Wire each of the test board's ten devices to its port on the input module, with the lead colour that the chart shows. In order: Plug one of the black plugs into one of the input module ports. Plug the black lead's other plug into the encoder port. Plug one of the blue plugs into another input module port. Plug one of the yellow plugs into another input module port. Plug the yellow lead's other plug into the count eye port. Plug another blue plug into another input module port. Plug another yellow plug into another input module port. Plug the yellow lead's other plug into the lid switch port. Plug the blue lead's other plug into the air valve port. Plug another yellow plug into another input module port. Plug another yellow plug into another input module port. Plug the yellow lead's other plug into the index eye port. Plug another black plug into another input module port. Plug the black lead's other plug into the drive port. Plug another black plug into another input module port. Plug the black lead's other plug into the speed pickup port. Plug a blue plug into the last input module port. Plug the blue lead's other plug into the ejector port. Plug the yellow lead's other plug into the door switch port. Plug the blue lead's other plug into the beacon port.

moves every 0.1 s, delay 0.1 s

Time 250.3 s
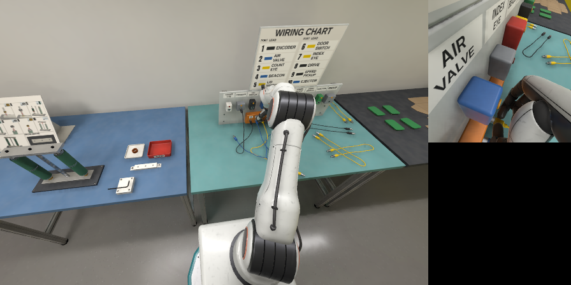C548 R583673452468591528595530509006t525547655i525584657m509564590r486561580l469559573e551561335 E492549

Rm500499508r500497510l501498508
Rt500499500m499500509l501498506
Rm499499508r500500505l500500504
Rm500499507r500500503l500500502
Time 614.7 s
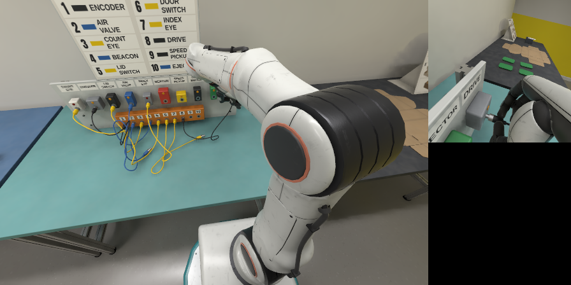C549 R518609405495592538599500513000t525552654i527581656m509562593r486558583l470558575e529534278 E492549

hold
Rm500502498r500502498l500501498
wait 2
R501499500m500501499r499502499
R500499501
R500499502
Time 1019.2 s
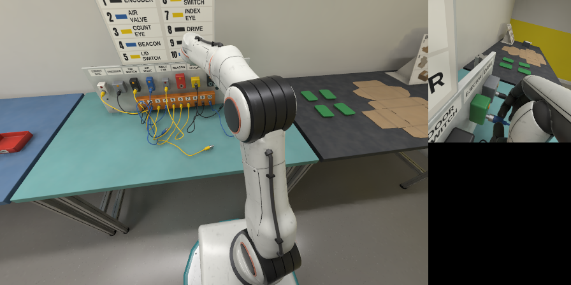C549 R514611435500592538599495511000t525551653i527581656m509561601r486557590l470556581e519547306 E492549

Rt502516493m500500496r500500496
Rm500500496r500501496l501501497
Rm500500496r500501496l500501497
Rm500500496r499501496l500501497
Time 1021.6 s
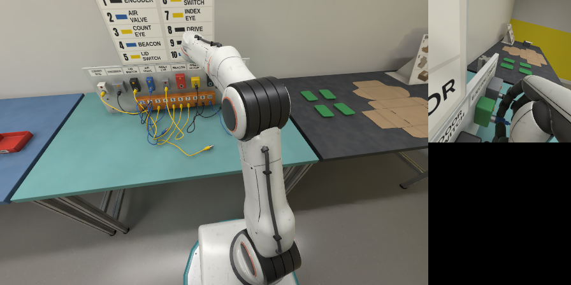C549 R513610438500592539599495511000t521552653i530580656m509564589r485561579l469559572e518549309 E492549

hold
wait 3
R501500502
R501500499
R501500498499499500500
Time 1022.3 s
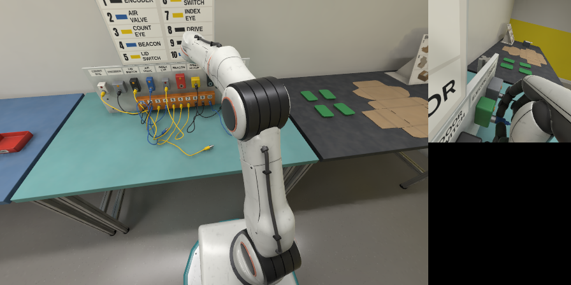C548 R516610436501592539599495510000t521552653i530580656m509564589r485561579l469559572e519549306 E492549

R501500497
R501500496
R502500496
R502500496
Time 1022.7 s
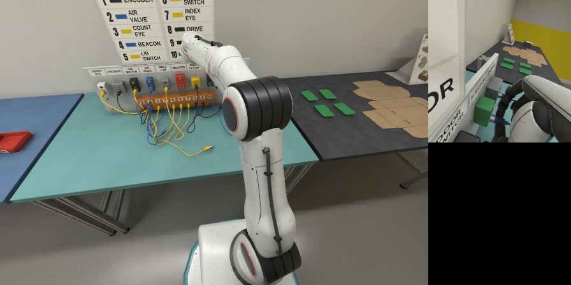C549 R513610437500592538599495511000t522552654i530580656m509564589r485561579l469559572e518548308 E492549

hold
hold
hold
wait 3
R501499499
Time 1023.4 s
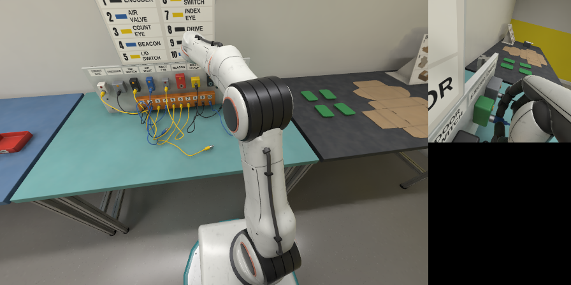C549 R514610437500592538599495512000t523552654i530580656m509564589r485561579l469559572e518548307 E492549

hold
hold
hold
R501499499t502515492
hold
hold
hold
R501499499
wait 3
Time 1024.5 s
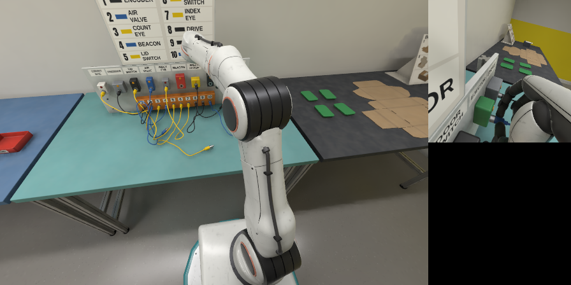C549 R514610437500592538599495511000t522552654i530580656m509564589r485561579l469559572e518548308 E492549

Rt503512494i499487493
Rt501505498i499495498
Rt500499500i501500500
Rt500499500i501501500
Rt500499500i501502500
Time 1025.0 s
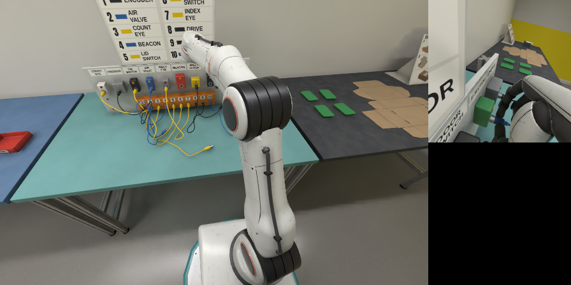C549 R514610437500592538599495512002t522550654i530581656m509564589r485561579l469559572e518548308 E492549

Rt500498500i500502500
Rt501495500i500506500m500499502r500499501l500499501
Rt502492500i497508500m500499508r500498506l501498505
Rt502494500m500499508r500498505l502496506
Rt501498500i497503500m500500509r500498509l501498507
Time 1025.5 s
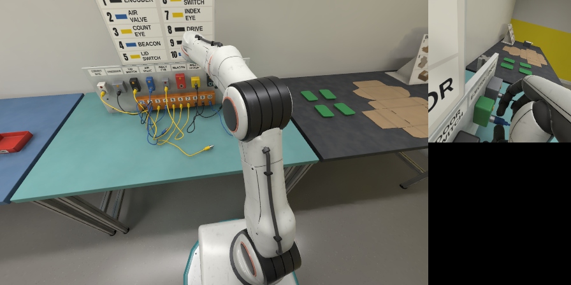C549 R514610437500592538599495512011t523544654i528589656m509563594r486559583l469557575e518548308 E492549

Rt501500501i497501500m499499508r500500506
Rm499499507r500501505l501499504
Rr500500503l501500502
Rm500500502l501500503
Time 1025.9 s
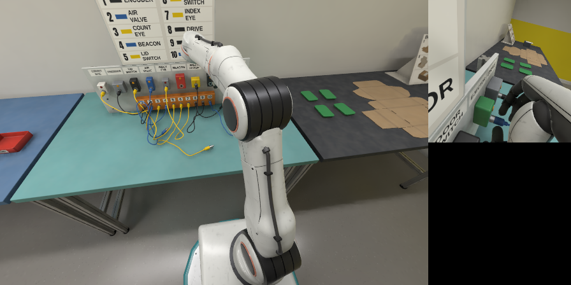C549 R514610437500592538599495512012t524542655i525591656m508562604r486559590l470555581e518548308 E492549

Rr500499502l500500502
Rr500499502l500500502
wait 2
R501489494
R502480487
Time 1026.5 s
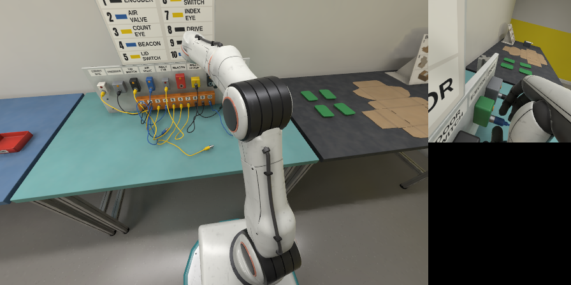C549 R514610437500593538599495512012t524543655i525591656m509561605r486557593l470555584e518548307 E492549

R501479473500503501500
R500486461500505501500
R499491455500507501500
R498496453499508502500
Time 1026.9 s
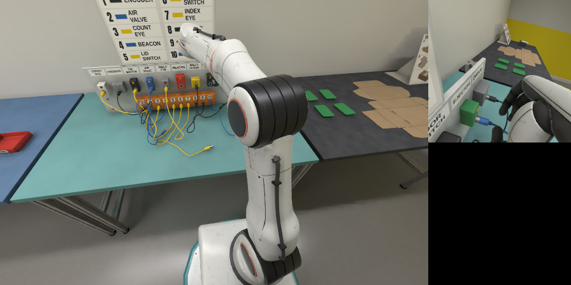C549 R514602424501592539600496507012t524543655i525591656m509561605r486557593l470555584e521542295 E492549

R496499453499509502500
R495500454499510502500
R493503455498512502500
R491506458498514502500
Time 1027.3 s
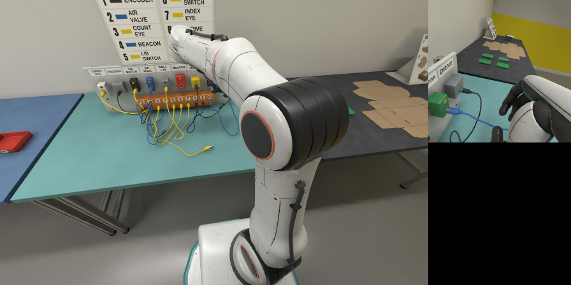C549 R512602404503592539600500493012t524543655i525591656m509561605r486557593l470555584e524538285 E492549

R488508466498516501500
R487509473498517500500
R487512478498516500500
R487515478498516500500
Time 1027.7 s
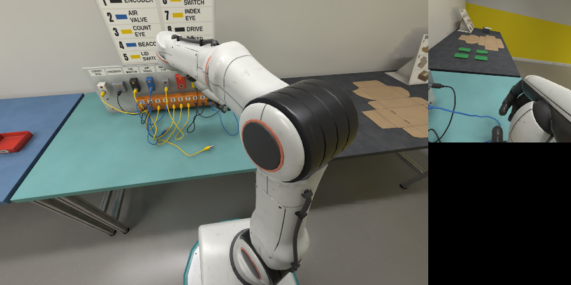C549 R507605390511592537595501470012t524543655i525591656m509561605r486557593l470555584e522539286 E492549

R488514477499516500500
R489514476499516501500
R490513477499516501500
R489513479498516500500
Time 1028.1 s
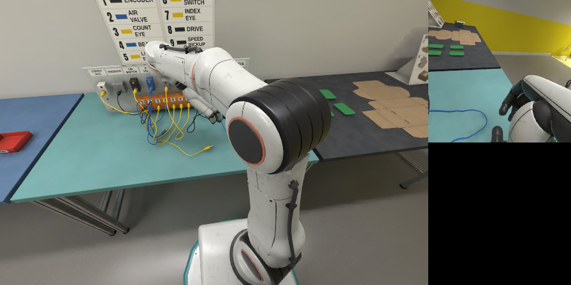C549 R502611379519592533585501448012t524543655i525591656m509561605r486557593l470555584e518540289 E492549

R488514478498516500500
R487515477499517501500
R487518477499517501500
R487523478499515500500
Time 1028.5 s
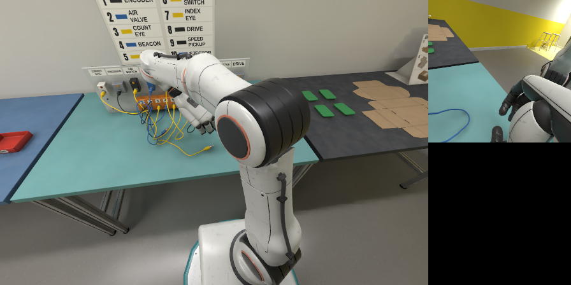C549 R498617370526592528572501430012t524543655i525591656m509561605r486557593l470555584e515542291 E492549

R486532480499514500500
R486538483499512501500
R490532488499509501500
R494521491500506502500
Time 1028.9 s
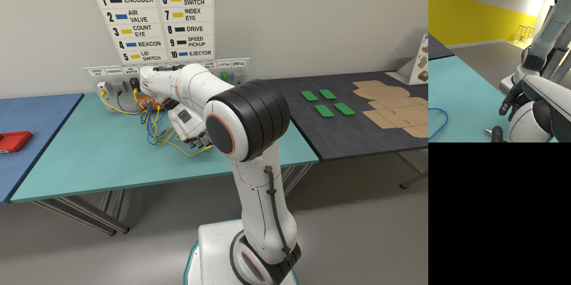C549 R491632361533592521554500416012t524543655i525591656m509561605r486557593l470555584e510545297 E492549

R498509495500503502500
hold
hold
hold
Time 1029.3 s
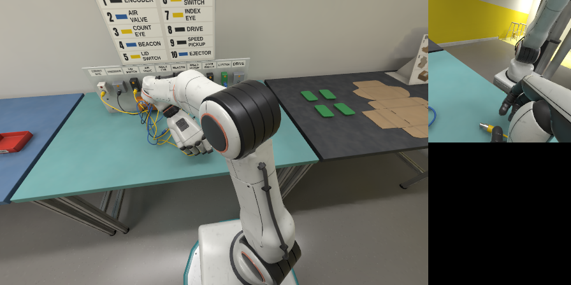C549 R490636359533592519550500413012t524543655i525591656m509561605r486557593l470555584e510545297 E492549

R502502500
R503506501500501500500
R503509502500502500500
R502511502500502501500
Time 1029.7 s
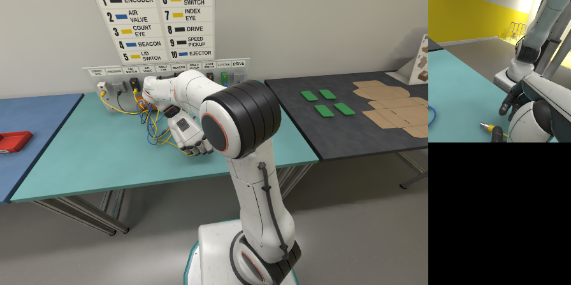C549 R491638360533592519549500413012t524543655i525591656m509561605r486557593l470555584e509546298 E492549

R503512502500502501500
R503511502
R503509502500501500500
R502507501
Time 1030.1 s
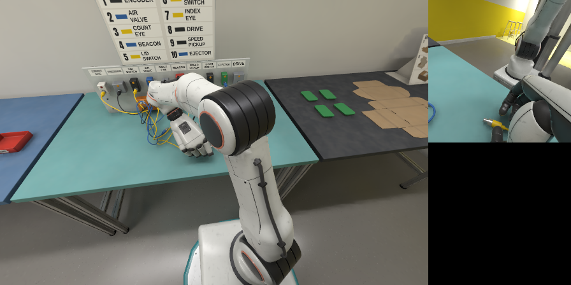C549 R491642361533593518547500412012t524543655i525591656m509561605r486557593l470555584e509547300 E492549

hold
hold
hold
hold
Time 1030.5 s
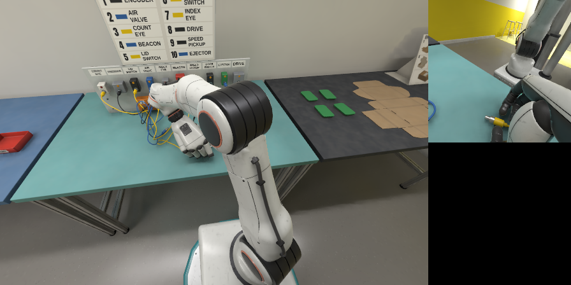C549 R492644361533593518547500412012t524543655i525591656m509561605r486557593l470555584e508548301 E492549

R500500499
R500501499
R500501499
R500501499
R500502500
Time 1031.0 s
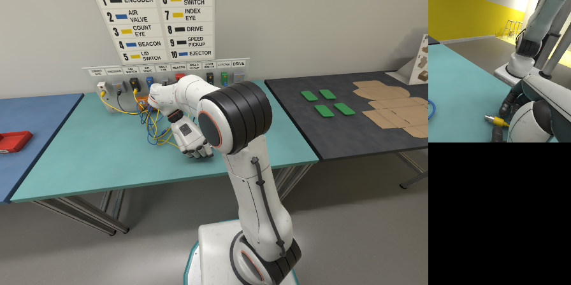C549 R491645361533593518547500412012t524543655i525591656m509561605r486557593l470555584e508548301 E492549

R500502500
R501499499
hold
hold
hold
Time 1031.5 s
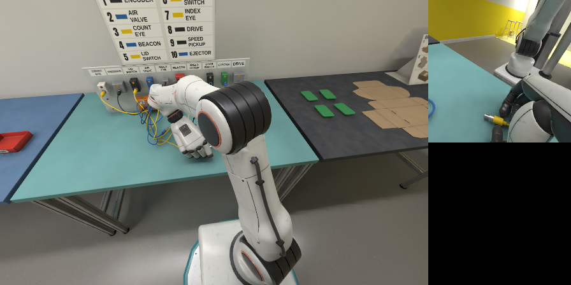C549 R491645361533593518547500412012t525543655i525591656m509561605r486557593l470555584e508548301 E492549

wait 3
Rt500505500i500495500
hold
Ri501495500
Rt500502500i501495500
Rt500502500i501495500
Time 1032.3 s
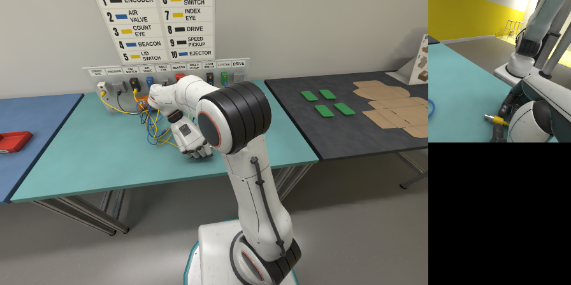C549 R491645361533593518547500412004t525548655i526585657m509561605r486557593l470555584e508548301 E492549

Rt500502500i500495500
Rt500503500i500495500
Rt500504500i500499500
R501500500t500502498i500497498
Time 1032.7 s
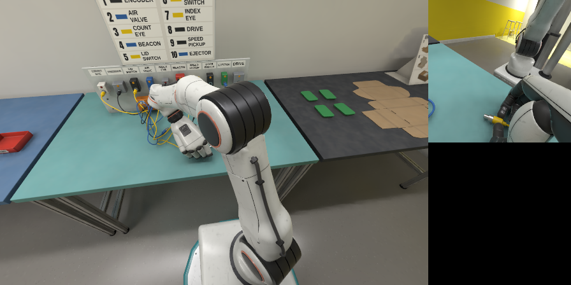C549 R491645361533593518547500412000t525550655i526582658m509561605r486557593l470555584e508548301 E492549

Rt500506497i501492496m500500496r500500496l500501497
Rt501509495i502489494l501501496
R501500499m500500495r500500496
Rm500500495r500500496l501501496
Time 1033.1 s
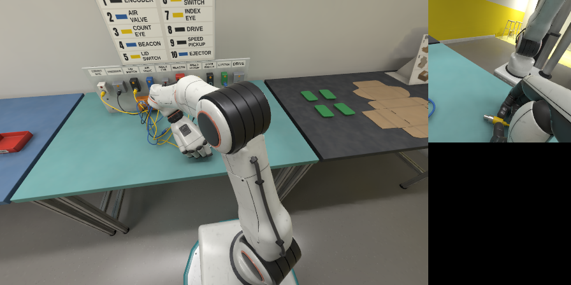C549 R491646361533593518547500412000t525551654i526580656m509562601r486557590l470556581e508548301 E492549

R501500499r500501496
Rm500500496r500501496l500501497
Rm500500496r500501496l500501497
hold
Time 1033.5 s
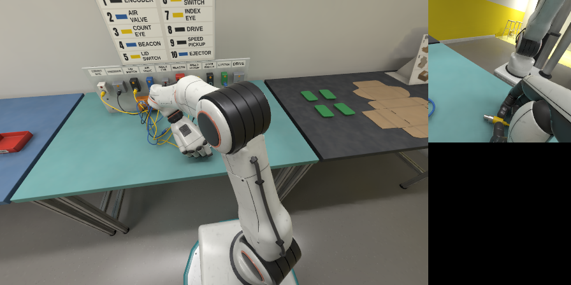C549 R491646361533593518547500412000t525551654i526580656m509562595r486558585l470558576e508548301 E492549

Rm500500496r500501496l500501497
R501501499m500501496l500501497
hold
R501500499m500502498r499502498
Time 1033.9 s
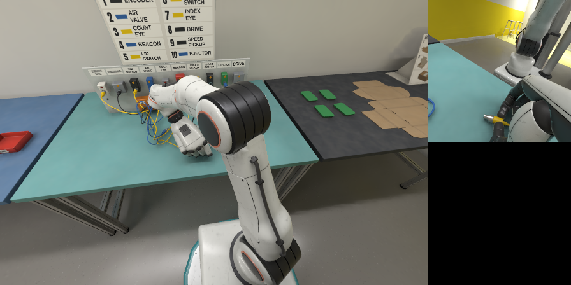C549 R491646361533593518547500412000t525551654i526580656m509562591r486559581l469559573e508548301 E492549

R501500499500501500500
hold
hold
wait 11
R501496500
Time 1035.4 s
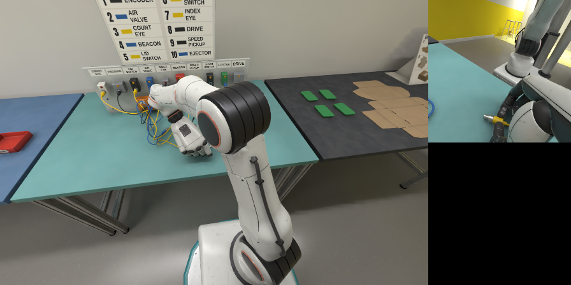C549 R491646361533593517546500411000t525551654i526580656m509564589r485560580l469559573e508548301 E492549

R502492500500499500500
R503488501500497500500
R504485503501494500500
R506481506501489500500
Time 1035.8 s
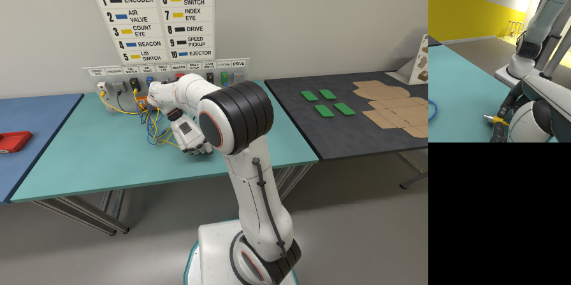C549 R492641362532593519550501414000t525551654i526580656m509564589r485560580l469559573e509547299 E492549

R508478508500485500500
R508477509500483500500
R508477510500483499500
R508477510500484499500
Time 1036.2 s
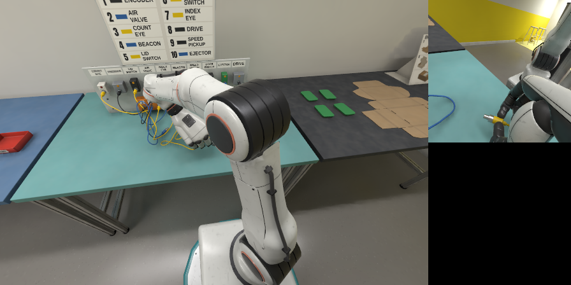C549 R494632367526593526570501429000t525551654i526580656m509564589r485560580l469559573e513543293 E492549

R508477510501484499500
R509477513501483499500
R508478515501483499500
R507480517501484499500
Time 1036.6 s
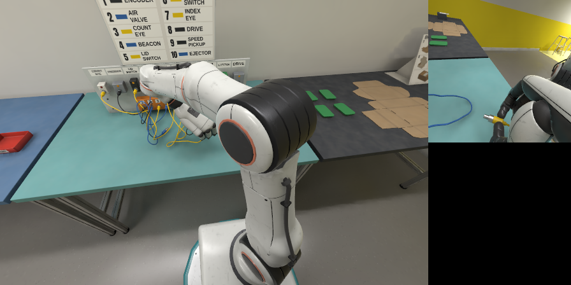C549 R497622373519593532586501449000t525551654i526580656m509564589r485560580l469559573e517540287 E492549

R506480517500484500500
R506481517500484500500
R508481518501483500500
R509482518501483500500
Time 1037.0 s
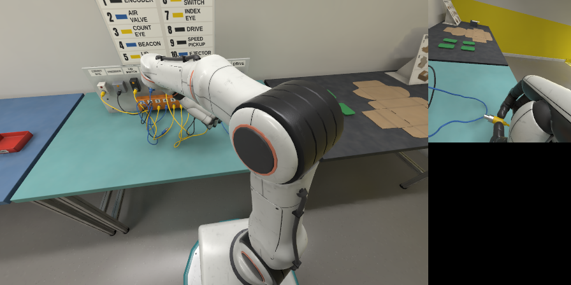C549 R499615380511593535595500469000t525551654i526580656m509564589r485560580l469559573e520539284 E492549

R509482519501483500500
R507482521501483500500
R506484525501484500500
R503493533501489499500
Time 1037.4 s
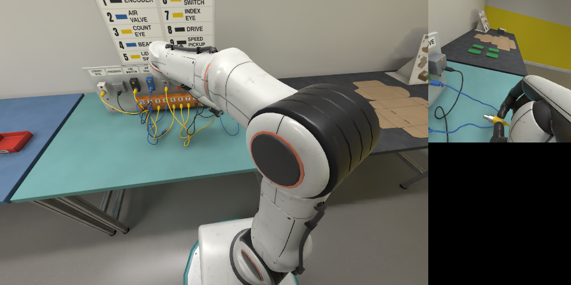C549 R501606391500593537600501498000t525551654i526580656m509564589r485560580l469559573e525537279 E492549

R499503541502493499500
R496508543502496500500
R495508542501498500500
R493507542501498499500
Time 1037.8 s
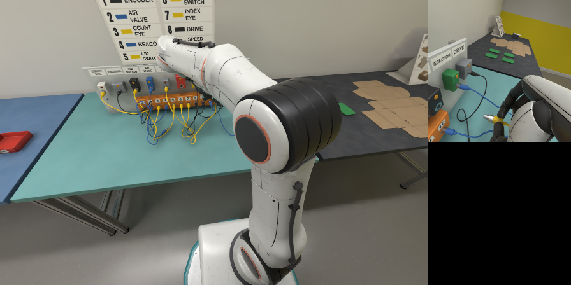C549 R500609410499593536600499506000t525551654i526580656m509564589r485560580l469559573e520541291 E492549

R493506540
R495503532502499500500
R498500523502499501500
R499498515
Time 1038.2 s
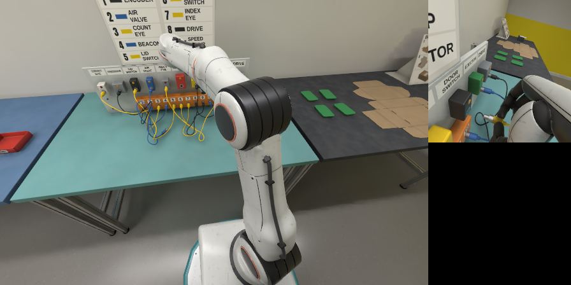C549 R497610424499593537600498507000t525551654i526580656m509564589r485560580l469559573e514547303 E492549

R500499510
R499500506
R499499505
R500499504
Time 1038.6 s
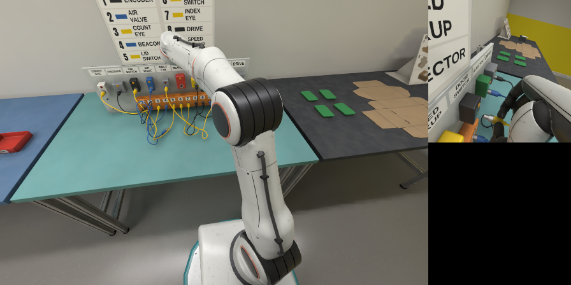C549 R496610428498593538600499507000t525551654i526580656m509564589r485560580l469559573e513548306 E492549

R500500502
hold
hold
hold
R501498500
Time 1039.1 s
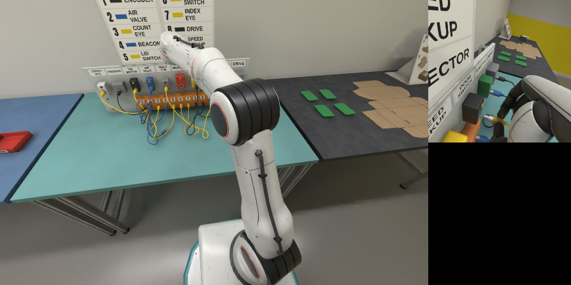C549 R496610429498593538600499507000t525551654i526580656m509564589r485560580l469559573e513549306 E492549

R502498501499499500500
R502498501
R502498501499499500500
R501498501
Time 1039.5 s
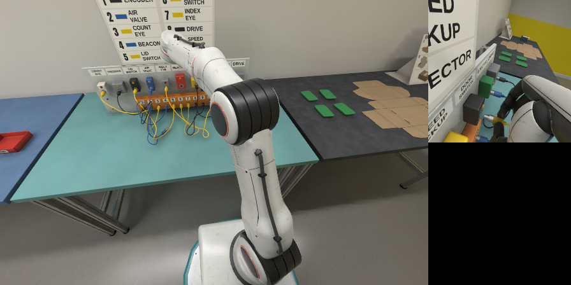C549 R496610429498593537600499508000t525551654i526580656m509564589r485560580l469559573e513549307 E492549

R501499501
R500499500
R500499500
R500499500
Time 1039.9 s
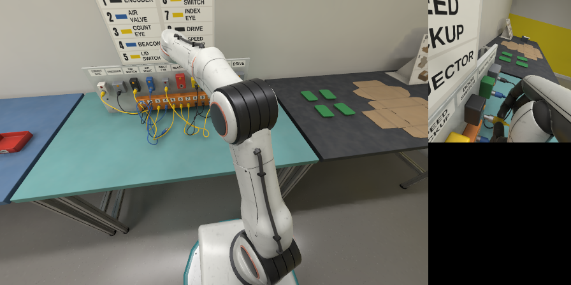C549 R496610430498593536600499509000t525551654i526580656m509564589r485560580l469559573e513550307 E492549

R501499501
R501499501
R501499501
hold
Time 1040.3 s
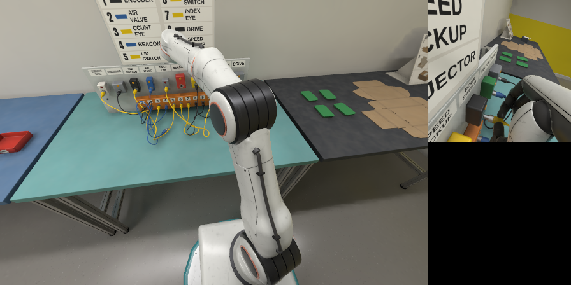C549 R496610430498593536600499509000t525551654i526580656m509564589r485560580l469559573e512550308 E492549

R501498500
R501498501
R500499501
hold
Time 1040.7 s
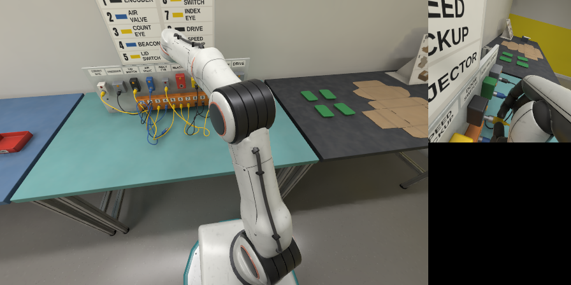C549 R496610431498593536600499509000t524551654i526580656m509564589r485560580l469559573e512550309 E492549

hold
R500499500
R500499501
hold
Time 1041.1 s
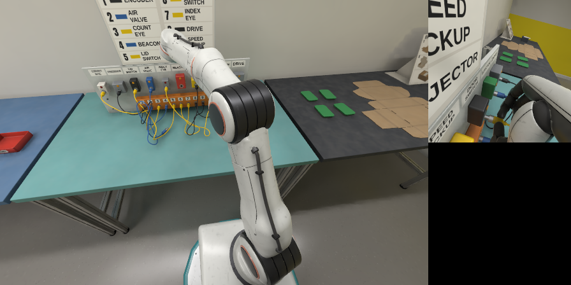C549 R495610431498593536600499509000t524551654i526580656m509564589r485560580l469559573e512551309 E492549

R501499499
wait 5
Rt502510496i502490495
Rt502515493i503485492
R501499500t502517492i503484491
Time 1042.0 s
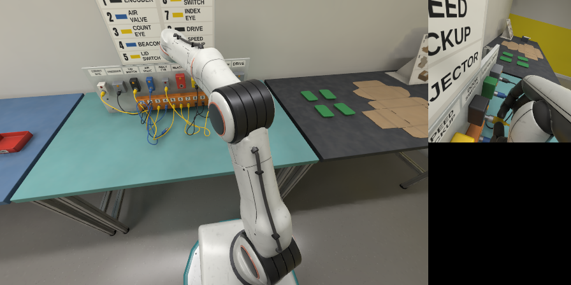C549 R495610431498593536600499509000t525551654i527580656m509564589r485560580l469559573e512551309 E492549

R501499501
Ri502484491r500501499
R501499501
R501499502
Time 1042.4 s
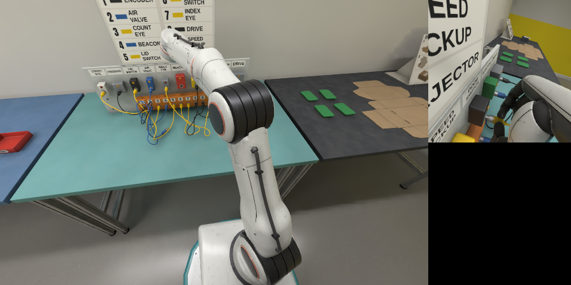C549 R495610432498593536600499509000t524552654i526580656m509564589r486561580l469559572e512551309 E492549

hold
R501500501
hold
hold
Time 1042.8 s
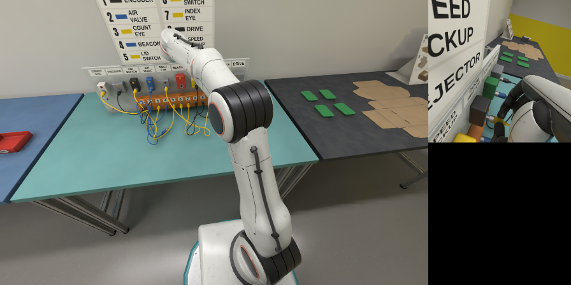C549 R495610432498593536600499509000t524552654i526580656m509564589r486561580l469559572e512551310 E492549

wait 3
R501499501
R501499502
R501499503
R500499503
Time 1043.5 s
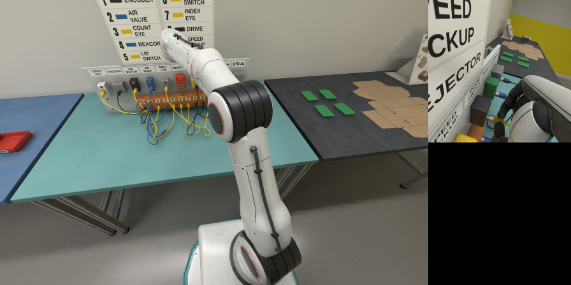C549 R495610433498593536600499509000t523552654i526580656m509564589r486561580l469559572e511552310 E492549

R500499504
R500500504
R501500505
R501500505
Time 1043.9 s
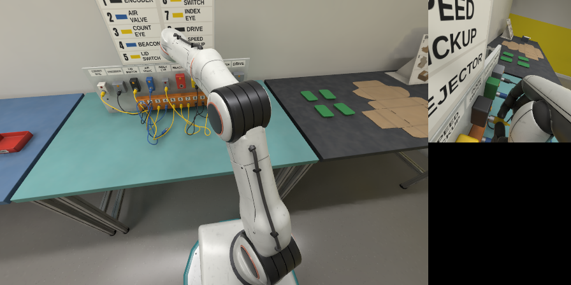C549 R495610434498593537600499509000t523552654i526580656m509564589r486561580l469559572e511552311 E492549

R501500505
R501500505
R501500505
R501500505t506516493i503484492m500500499
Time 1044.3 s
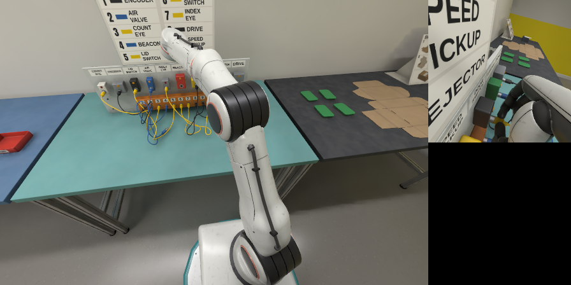C549 R495610435498593537600499509000t522552653i526580656m509564589r486561580l469559572e511553312 E492549

R501500506
R501500507
R501501507t505516492
hold
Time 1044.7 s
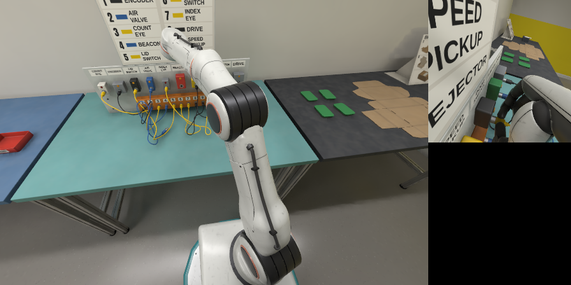C548 R497610433498593537600499508000t521552653i526580656m509564589r486561580l469559572e512553311 E492549

R501501505
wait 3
R502501502
R502501499
R502500498
R502500497
